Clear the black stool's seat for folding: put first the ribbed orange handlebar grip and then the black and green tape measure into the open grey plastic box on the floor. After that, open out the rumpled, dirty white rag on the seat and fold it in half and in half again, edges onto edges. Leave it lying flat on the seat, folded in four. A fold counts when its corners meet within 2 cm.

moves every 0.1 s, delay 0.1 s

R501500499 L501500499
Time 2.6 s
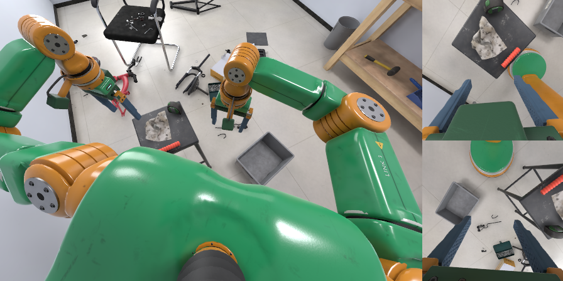C569 R514605304500600501405500532080e558552278 L432600312501600500594499467080e407552269 E519569

R500500499
R497501500501500503500
R493502503502500506500
R489503507503501509500
R485503511505501513500
R481502514507501517500
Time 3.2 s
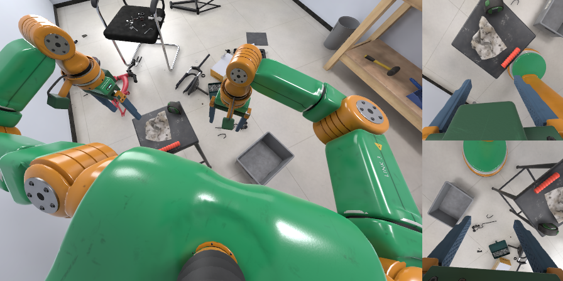C569 R511606306492600503406491533080e559554278 L432600312501600500594499467080e407552269 E519569

R478499518509502520500
R478495523511503523500
R480491529514504525500
R485486534517506526500
R493480537520508526500
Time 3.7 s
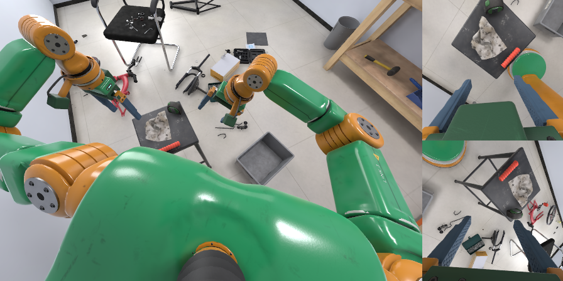C569 R500605318456587521418451531080e565562274 L432600312501600500594499467080e407552269 E519569

R503474539523510525500
R515469540527512524500
R528464539530514522500
R542459534534516518500
R554454525538517513500
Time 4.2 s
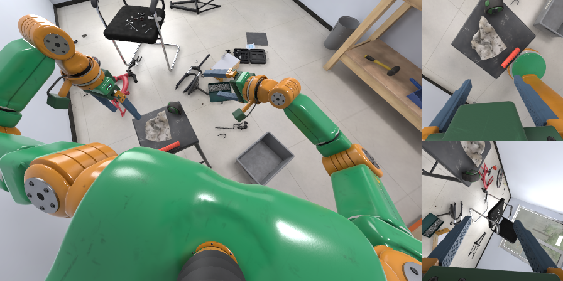C569 R504590340433542561454412511080e574574263 L432600312501600500594499467080e407552269 E519569

R562448514542516505500
R561439502549514494500
R546425488559511479500
R519415473568507460500 L500499499
R492423463568503449500
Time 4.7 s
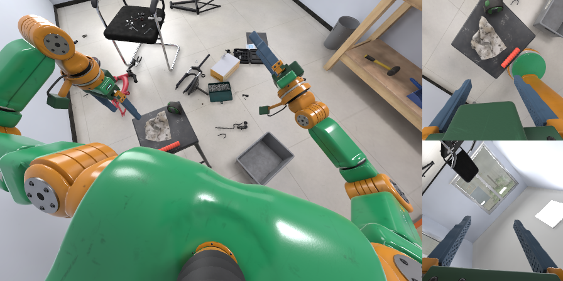C569 R532559345448476582448432448080e585576249 L432600312501600500594499467080e407552269 E519569

R477445459563500447500e514462509
R475467457559498449500e512459507
R480485456556496450500e510460503
R487501458553495451500e508462499
R495515461551493451500e507463495
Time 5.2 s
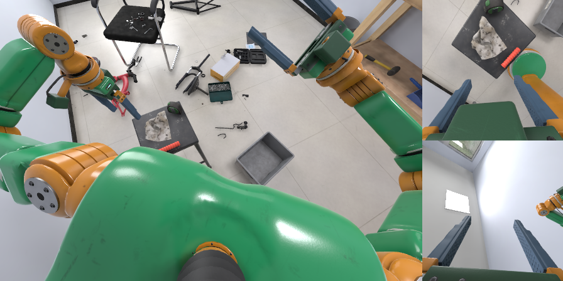C569 R523533323414468541449568447080e593556251 L432600312501600500594499467080e407552269 E519569

R506526465548491452500e505465491
R516533469545488453500e504469488
R525535473542486454500e503474486
R534534476539485456500e502475485
R539532479534484459500e501478484
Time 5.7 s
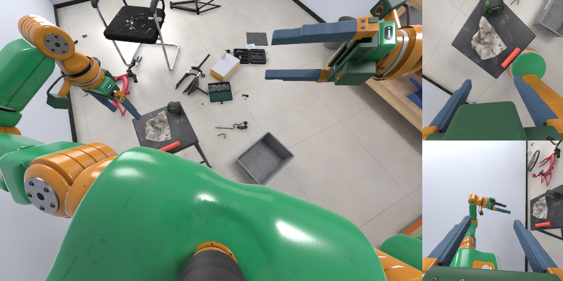C569 R528547306406527520532590528080e596539245 L432600312501600500594499467080e407552269 E519569

R542527481528483463500e501484483
R543522483522484467500e500486485
R542518486518485470500e500489486
R539514487514486473500e499490490
R535511488510488477500e499492490
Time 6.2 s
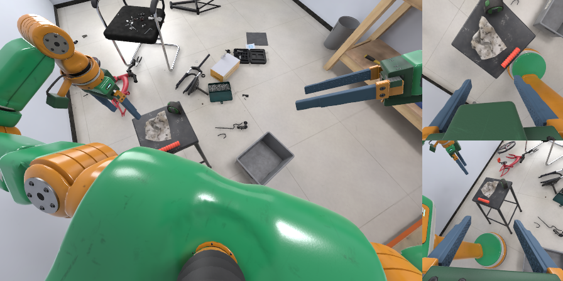C569 R550561298433571523558531575080e597531235 L432600312501600500594499467080e407552269 E519569

R530508489507490481500e499495492
R524505491505492485500e499496494
R517503494504494489500e500498496
R510502496502497493500e500498498
R505501497500499497500e499497499
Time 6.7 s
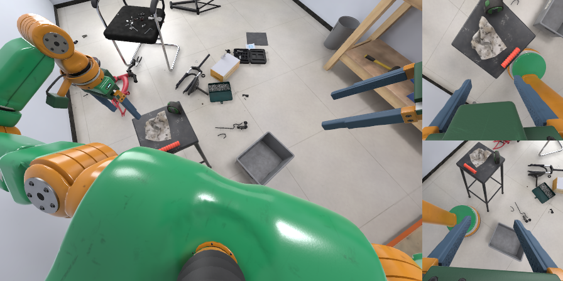C569 R565565293454585525549501587080e597529230 L432600312501600500594499467080e407552270 E519569

Re499498500
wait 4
R500500498
hold
hold
hold
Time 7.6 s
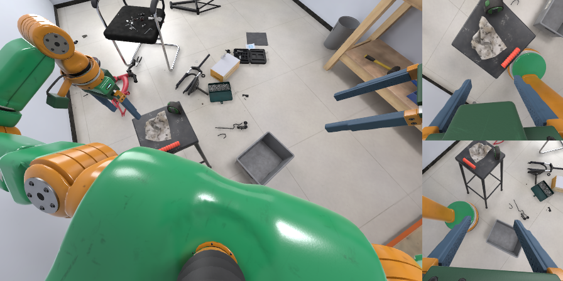C569 R566565292456587524549500587080e597528229 L432600312501600500594499467080e407552269 E519569

R500502498 L500503499
R500508498e500509500 L500508499e500508500
R500516499e500517501 L500515498e500517500
R500522499e500521501 L500522499e500521500
R500526499e501523500 L500527499e500521499
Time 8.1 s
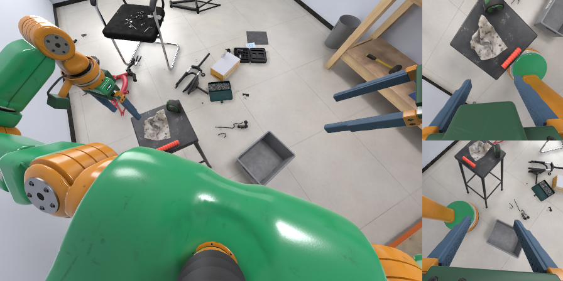C569 R566565292456587524549500587080e597527229 L432600312501600500594499467080e407551269 E519569

R500524499e501522500 L500524499e500520499
R500518499e500518500 L500518499e500519500
R500517499e499517500 L500516499e500518501
R500520499e500520501 L500519499e500520501
R500519499e500520501 L500519499e500520501
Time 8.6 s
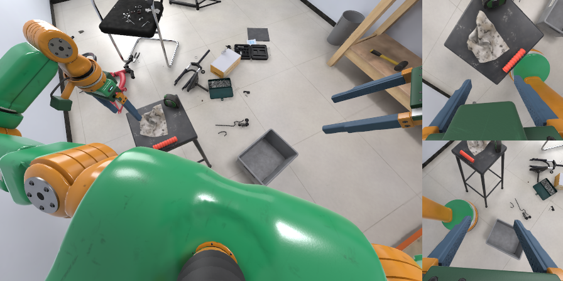C569 R566567292456587524549500587080e597528229 L432601312501600500594499467080e407551269 E519569

R500519499e500520500 L500519499e500519500
R500519499e500520500 L500519499e500519500
R500518498e500519500 L500518499e500519501
R500514499e499516501 L500514499e500518502
R500507499e499510501 Le500511502
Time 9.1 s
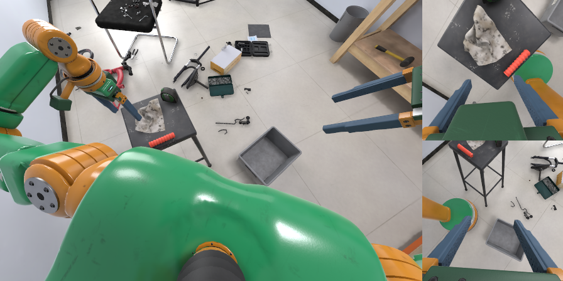C569 R566566292456587524549500587080e597528229 L432601312501600500594499467080e407552269 E519569

hold
hold
L500501499
hold
hold
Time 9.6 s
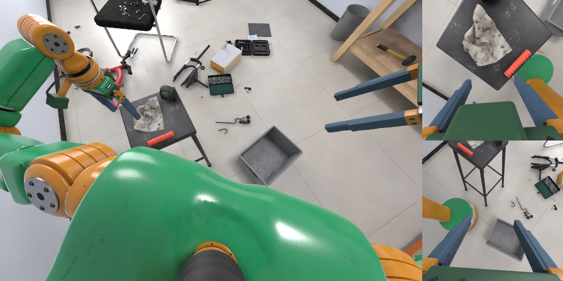C569 R566565292456587524549500587080e597528230 L432600312501600500594499467080e407552269 E519569

L501500499
L502500500500502500500
L504500501501504500500
L505500502501505500500
L507500503501507501500e502500506
L509499505501509501500e503499509
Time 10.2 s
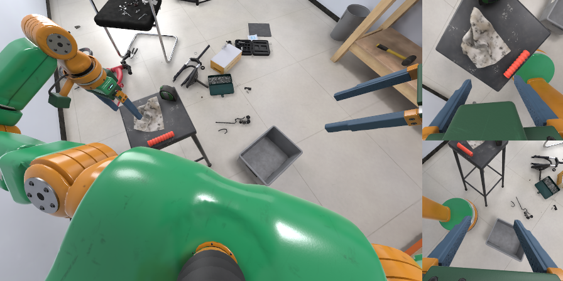C569 R566565292456587524549500587080e597528230 L433600313501600500593499462080e407552270 E519569

L509498505501510501500e503497509
L509498505502512501500e503494509
L509498506502513502500e503493507
L507497506502514503500e503492508
L505495506503515504500e503490508
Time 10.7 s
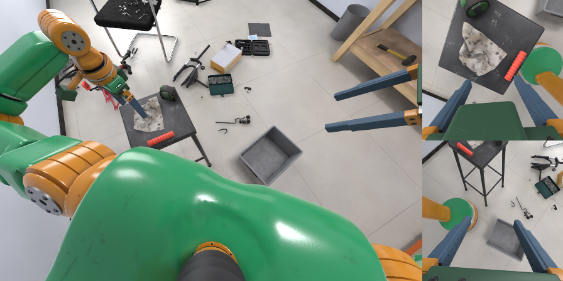C569 R566565292456587524549500587080e597528229 L438599316498600503583503444080e408549275 E519569

L503494506503515505500e503489507
L499493506503514507500e503488507
L495492505503513508500e503492505
L490491504502512508500e501496502
L486491502502511508500e500501499
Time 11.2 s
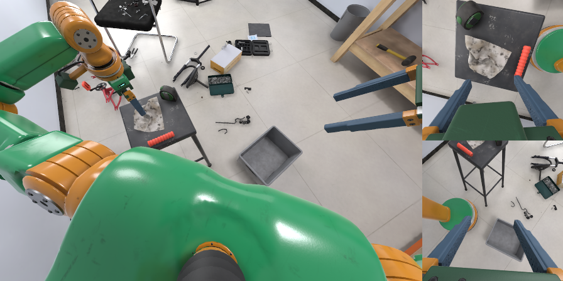C569 R566565292456587524549500587080e597528229 L438596319488599509564515425080e410544279 E519569

L482491500502509508500e498506497
L478491498501507509500e499462485
Re500500500 L474491495500505508500e498451479
L460495488500501509500e495458467
L448493479500497507500e491471455
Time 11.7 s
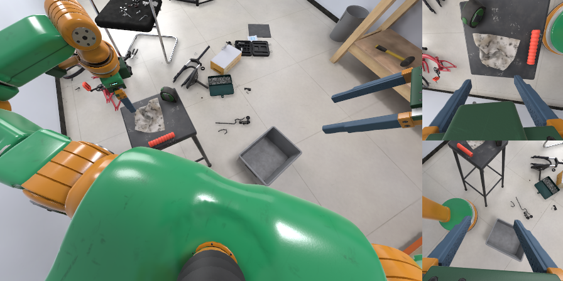C569 R566566292456587524549500587080e597529229 L434593322477596515545524414080e410540279 E519569

L449494473e490480451
L459502470499496500500e492495457
L474508474498497498500e494506468
L485512478497498496500e496511476
L492516478497498494500e496516476
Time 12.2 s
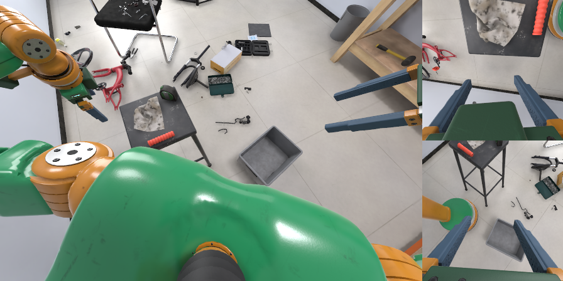C569 R566565292456587524549500587080e597528230 L415591312473595514546526415080e407532258 E519569

L498519478498498491500e497519475
L504521479499499489500e499521477
L511523481499500488500e500523480
L517524485499501487500e501523485
Re500501499 L521523489500502487500e502524488
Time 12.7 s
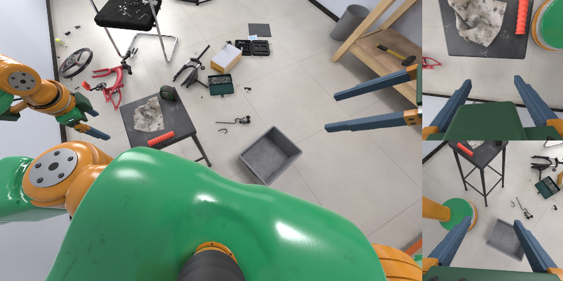C569 R566565292456587524549500587080e597528230 L415602301491599512551515415080e406543245 E519569

L524520492500503487500e503525490
L527518494501504487500e504523492
L528515496502504487500e505522493
L526512498502504488500e505520495
L524510499502503490500e505517497
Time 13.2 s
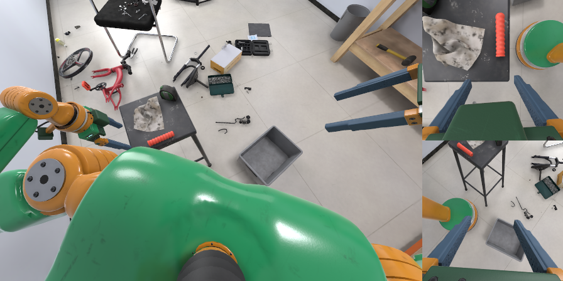C569 R566565293456587524549500587080e597528230 L428613297516598513548504412080e408555239 E519569

L521507499502503492500e505515499
L516504499501503493500e503510499
L512503500501502495500e502507500
L507502500e502505500
L502500499500500499500
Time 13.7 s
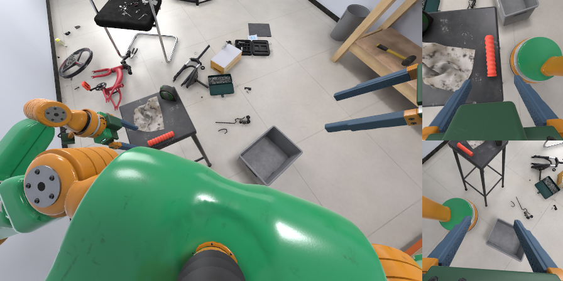C569 R566565293456587524549500587080e597528230 L438616297530594515543500410080e410562239 E519569

hold
L500500499
hold
hold
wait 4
L506521504500501500479e495494508
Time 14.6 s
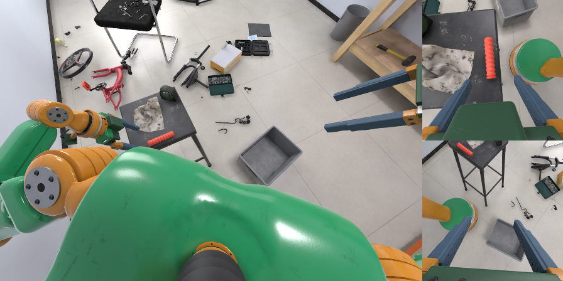C569 R566565293456587524549500587080e597528230 L439617297531594515543500410080e410563238 E519569

L512541508500502500476e493496517
L512542507e496503518
L510531505501500500460e499506513
L506517502501500501460e500505507
L501505500501500501465
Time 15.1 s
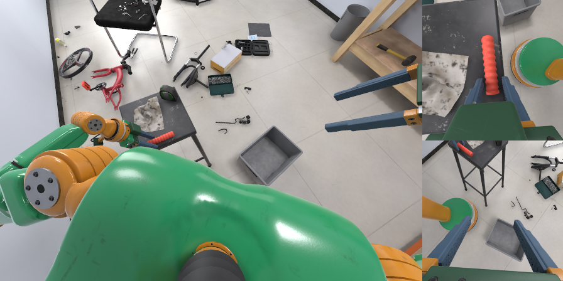C569 R566565292456587524549500587080e597528230 L445634301531594514542499409025e408563246 E519569

hold
hold
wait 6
L500500500
L500501500500500500500
L500501500
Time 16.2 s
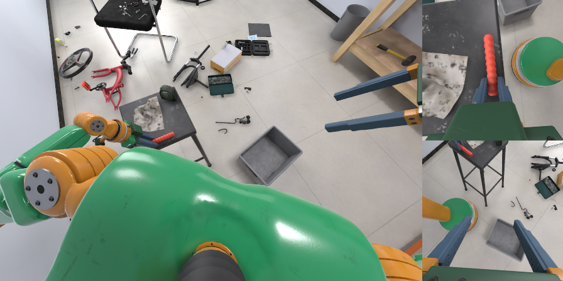C569 R566565293456587524549500587080e597528230 L444634301531594514542500409017e408564246 E519569

hold
hold
R500500499500500500476 L502482503
L505463506
L511458508e497494508
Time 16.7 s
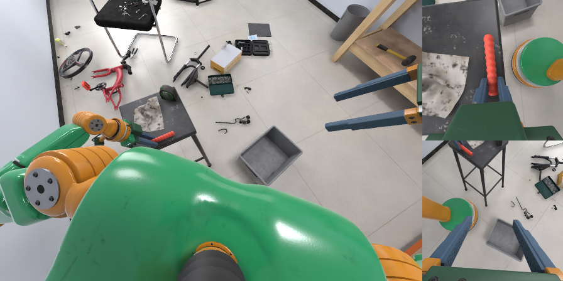C569 R566565292456587524549500587065e597528230 L445631302531594515542500409017e408563247 E519569

L517462510500503499500e497496518
L524467516500507499500e495491532
L532471520500511499500
R500500500 L536474523500512499500
L539475522501512498500
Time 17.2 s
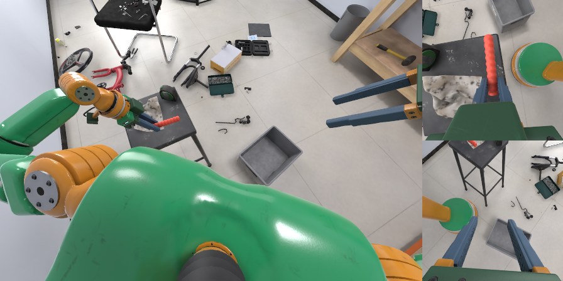C569 R566565292456587524549500587056e597528230 L455612309531595511533500406017e406557261 E519569

L541476519501512498500
L542477515501513498500
L543478509501512498500
L545479504501512498500
L546482499501512498500
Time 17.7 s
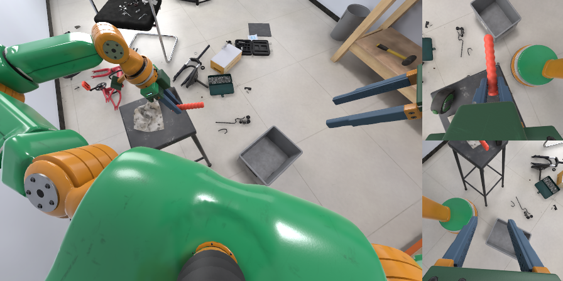C569 R566565292457587524549500587056e597528229 L477599317532595503510500401017e415540287 E519569

L548483495500512498500
L549483491500512498500
L549485489500512498500
L549485487500513498500
L549485487500512498500
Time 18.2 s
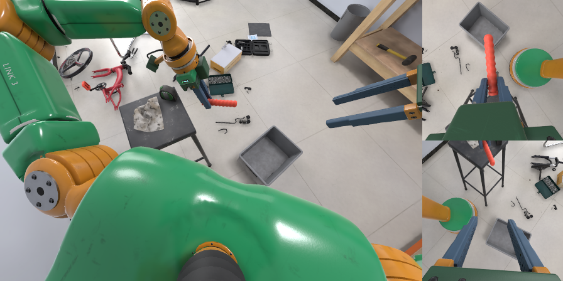C569 R566565292457587524549500587056e597528229 L502590314532595496488499401017e434529301 E519569

L549485487501512498500
L548485487501512498500e545493506
L548485488500512498500e547495502
R498502499 L548485488500512498500e548498498
R493511502 L549485488501512498500e550501493
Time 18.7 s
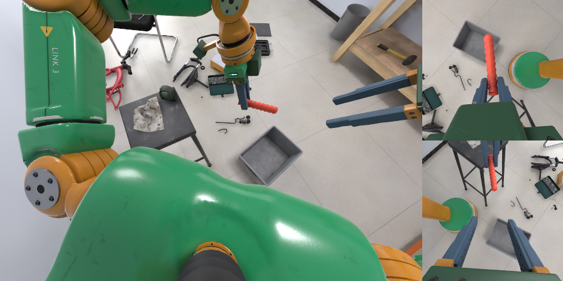C569 R566565292457587524549500587056e597528229 L528583308530595488465499406017e459525305 E519569

R488521505 L545486489501510498500e548502489
R486526507 L527491492500506498500
R486525507 L509497496
R486521505
R489517504
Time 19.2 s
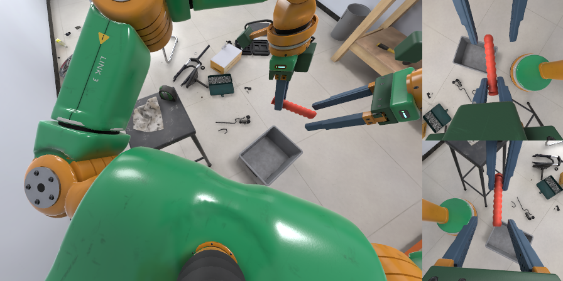C569 R560576295456587524549501587056e596530232 L546577303529594484452500412017e477525302 E519569

R494509501
R498503499 L499500499
hold
R498500500501500500460
R498499500500500500460
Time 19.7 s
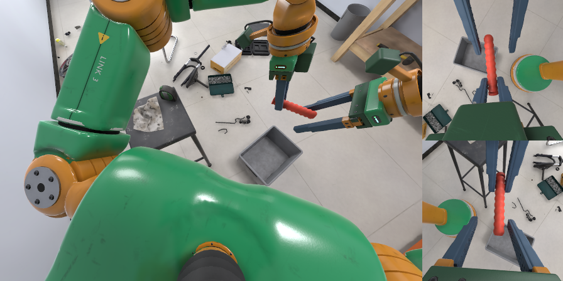C569 R558580296456587524549500587056e597531233 L546577303530594483452500412017e478525302 E519569

R499499499500500500460
R498500498500499500469
hold
R497500497 L501499503501498499500
hold
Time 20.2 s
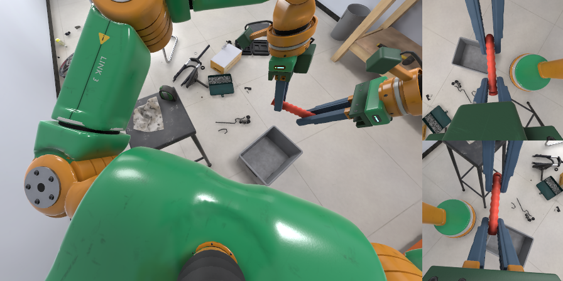C569 R558580297456586525549500587015e597531233 L545577302529594482450499414015e478525302 E519569

hold
L499500499500500500500
hold
hold
hold
L499500499500500500500
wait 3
L499500500500500500540
L499500500500500500540
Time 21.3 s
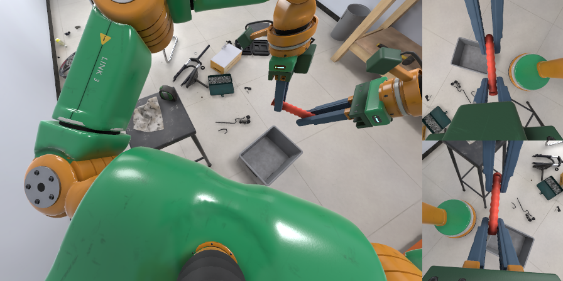C569 R558580297456586525549500587015e597531233 L545577302528594481449498414015e478525302 E519569

L499500499500500500535
hold
hold
L495489503502498499500
L490471508502497498500
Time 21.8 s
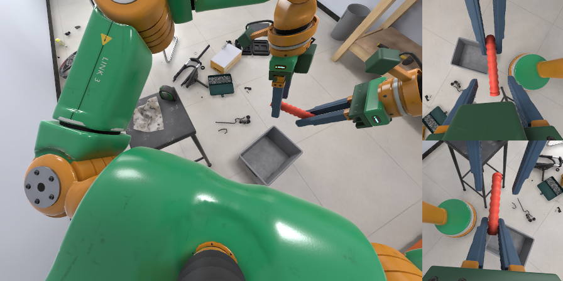C569 R558580296456586524548500588017e597531233 L545577302528594482450498414056e478525302 E519569

L485469511500494499500
L482479511499489501500
L480492512500482501503
L478503514500475502500e476491501
L476510515499470503500e477492499
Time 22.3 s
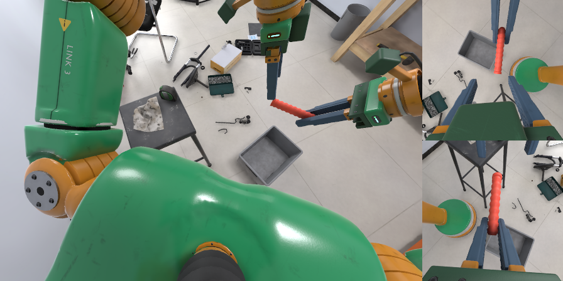C569 R558580296456586524548500588017e597531233 L537567309532594490471500404059e470520302 E519569

L475512515499469503500e479494499
L475513515500469503500e481495498
L475514515499470503503e484495497
L474514516499470503500
L474514516500469503500
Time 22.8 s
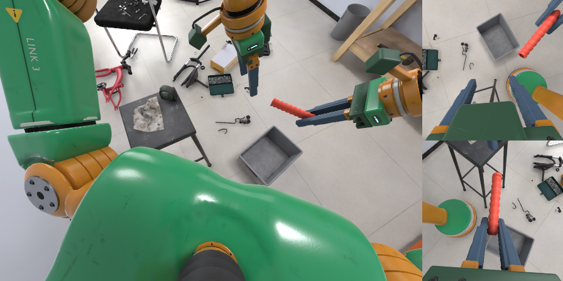C569 R558580296456586524548500588017e597531233 L524574318528596507529499404062e458516301 E519569

L474514515500469502500
L474514514500469501500
L474514514499469501500e495496496
L474514515499469501500e497497497
L473514515500469501500e494505503
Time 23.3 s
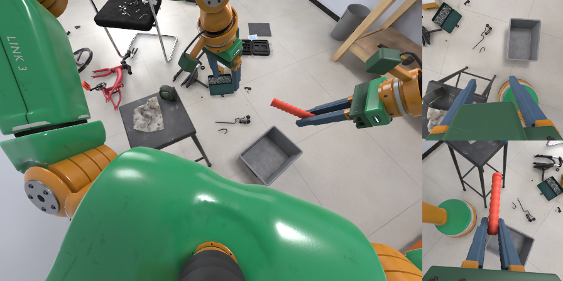C569 R558580296456586524548500588017e597531233 L511582327517597520577499437062e453514299 E519569

L473514514500469501500e492511507
L473514514500469501500e493514508
L474514513500469500500e495512506
L474514513500469500500e496512506
L473514513500469501500e497513506
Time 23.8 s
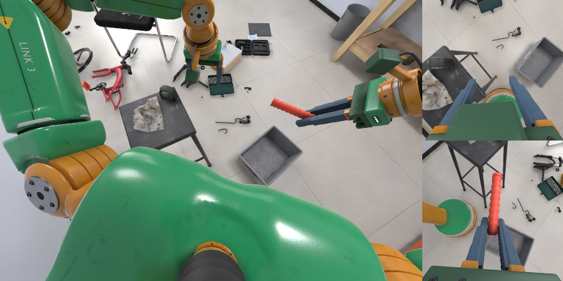C569 R558580296456587524548500588017e597531233 L497590335503597525600499491062e449519301 E519569

L473514513501469501500e498514507
L473514513502469501500e499513506
L473514513502469502500e502512506
L473514512502469502500e503515507
L473514512502469502500e503515506
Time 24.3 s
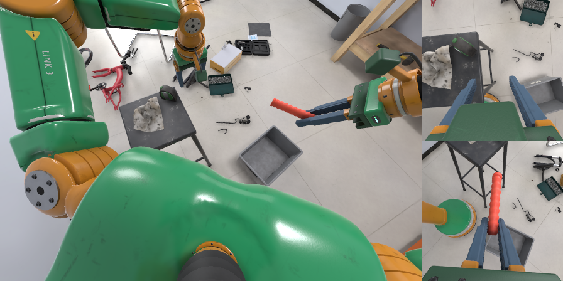C569 R558580296456587524548500588017e597532233 L483598343486596524588501548062e447526305 E519569

L473514512502469502500e506514506
L473513512502469503500e507517506
L474513511503469503500
L474514511503469502500
L475513511503470502500
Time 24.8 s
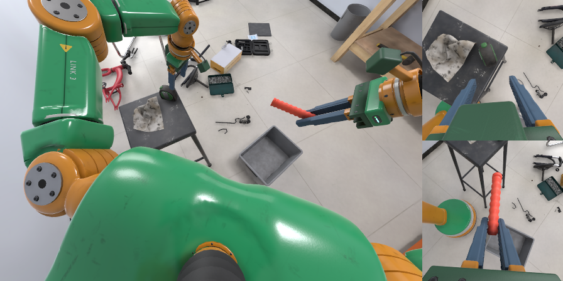C569 R558580296456587524548500588017e597531232 L469605350471595513545501589062e449534307 E519569

L481509508502478502500
L492504503501490501500
hold
hold
hold
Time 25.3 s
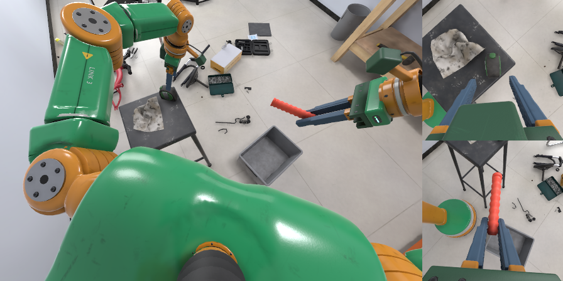C569 R558580296456587524548500588017e597531232 L463608353467594507521500598062e453539309 E519569

L499500499
L498504499
L496521501500503500500
L493536502500505500500
L491535502501504500500
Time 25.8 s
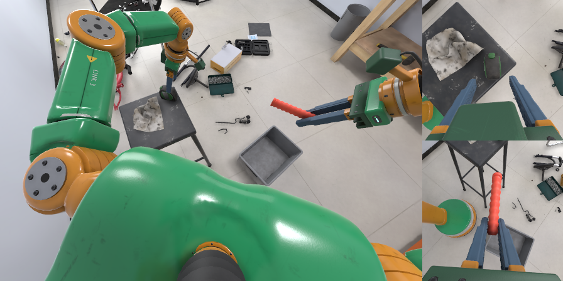C569 R558580296456587524548500588017e597531233 L462615354467594507523501597062e453541309 E519569

L490528501501502500500
L489526501
L491523501
L495513500
L498504499
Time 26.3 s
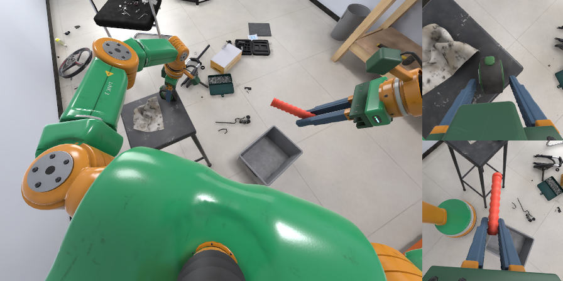C569 R558580296456587524548500588017e597531232 L457630355467594508526500597062e453551309 E519569

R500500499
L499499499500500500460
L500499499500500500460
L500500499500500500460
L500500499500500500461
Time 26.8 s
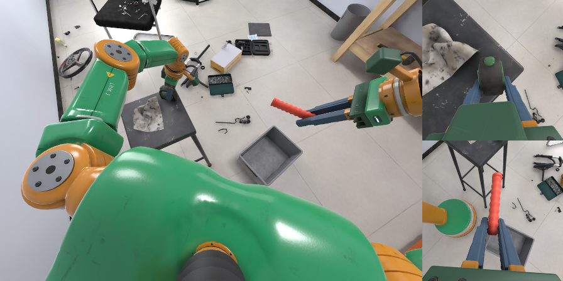C569 R558580296456587524548500588017e597531233 L457630355467594509526500597032e454552309 E519569

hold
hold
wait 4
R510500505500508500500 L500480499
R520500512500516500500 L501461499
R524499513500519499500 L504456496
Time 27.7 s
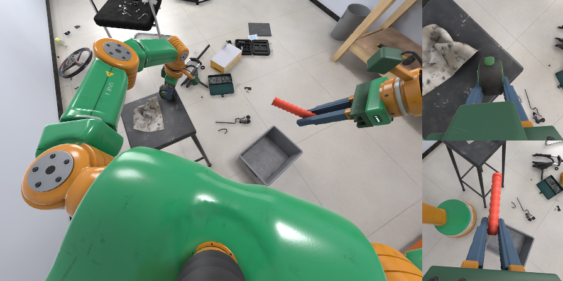C569 R560580297457587526552500585017e598532232 L457627355467594509526500597032e453550309 E519569

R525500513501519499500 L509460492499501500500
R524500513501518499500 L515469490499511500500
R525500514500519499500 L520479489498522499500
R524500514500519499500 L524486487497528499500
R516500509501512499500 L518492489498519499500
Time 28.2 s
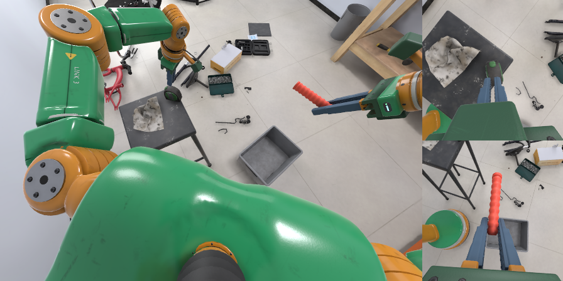C569 R573580306468587538578501563017e598532232 L463608352470594514543500590000e446538308 E519569

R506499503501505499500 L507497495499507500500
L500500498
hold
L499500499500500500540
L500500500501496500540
